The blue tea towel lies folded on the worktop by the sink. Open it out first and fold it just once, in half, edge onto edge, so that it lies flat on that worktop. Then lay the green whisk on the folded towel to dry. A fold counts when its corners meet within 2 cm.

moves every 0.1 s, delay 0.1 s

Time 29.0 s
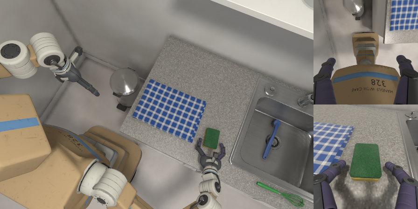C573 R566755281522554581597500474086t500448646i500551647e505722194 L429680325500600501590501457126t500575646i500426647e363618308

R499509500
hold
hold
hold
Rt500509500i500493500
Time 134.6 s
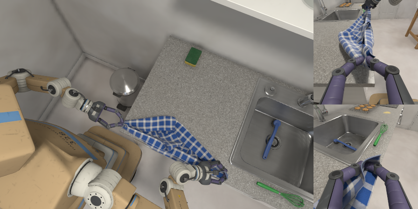C573 R574738247588548498498500400000t500491645i500504644e521681199 L459738302584540464460500408000t500506647i500490647e348720347

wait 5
R497497500
R497492500e508489511 L498494500e501500494
R497486500e507485511 L498488500e500497490
R497480500e502486505 L498481499e501491489
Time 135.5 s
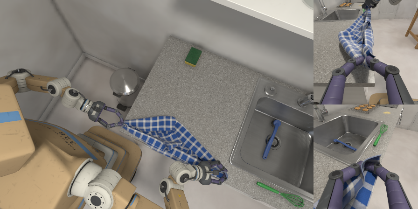C573 R573737247588548498498500400000t500491645i500504644e522679201 L459737303584540464461500408000t500506647i500490647e348720347

R497475499e499486500 L498476499e502486490
R498472499e498482498 L499473499e503484492
R498472499e499479498 L499473499e503482493
R498476499e499480498 L499476500e502482494
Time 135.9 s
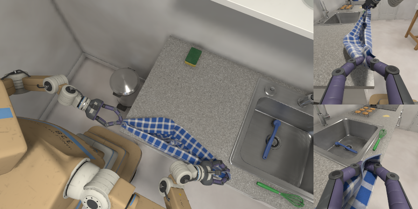C573 R573727248588548498498500400000t500491645i500504644e523669202 L459727302584540464460500408000t500506647i500490647e348713342

R498477499e499480499 L498478500e502482495
R498478499500500499500e499482499 L498479500e501482495
R497477500e499481499 L498478499e502481495
R497477500e499480499 L499477499e502481495
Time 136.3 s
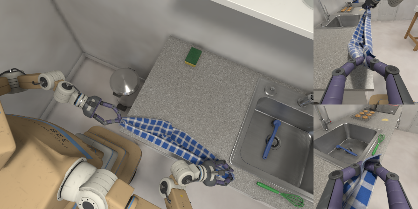C573 R574719247588548498498500400000t500491645i500504644e523663202 L459719303584540464460500408000t500506647i500490647e348708340

R497475500e499479499 L499476500e502480495
R497476499e499480499 L498477500e502480495
R497475500e499479499 L498476500e502480496
R497476500e499480499 L498477499e502480496
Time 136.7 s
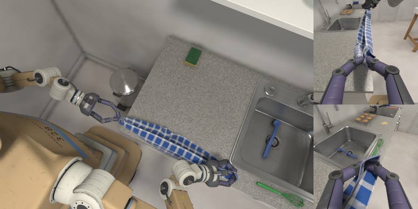C573 R574710247588548498498500400000t500491645i500504644e523654202 L459710303584540464460500408000t500506647i500490647e348700338

R497476500e499480499 L498477499e502481495
R497477499e499480499 L498477499e503481495
R497475499e499479499 L499476499e503481495
R496476500e499481499 L499477500e503481494
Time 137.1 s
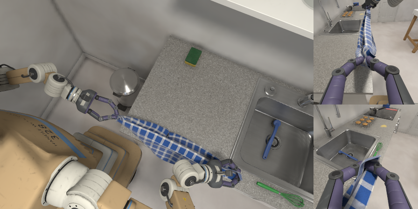C573 R574699247588548498498500400000t500491645i500504644e523642202 L459699302584540464460500408000t500506647i500490647e349690336

R496481500e498484499 L498482500e501483493
R497486500e497489498 L498487500e500486492
L498494499
hold
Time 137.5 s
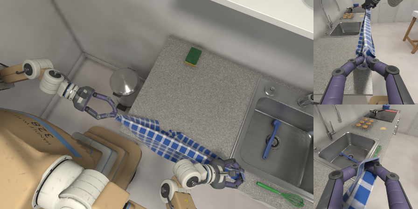C573 R574693247588548498498500400000t500491645i500504644e522637201 L459693302584540464460500408000t500506647i500490647e348684333

hold
hold
R497497500500500500500 L498497500
hold
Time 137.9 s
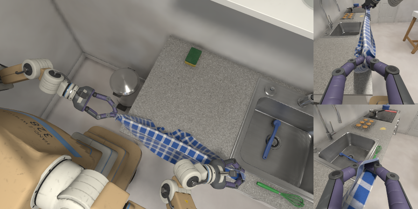C573 R574693247588548498498500400000t500491645i500504644e522636202 L459693302584540464460500408000t500506647i500490647e348685333

hold
hold
hold
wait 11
R501491497500499497500e506485505 L500492503499499498500
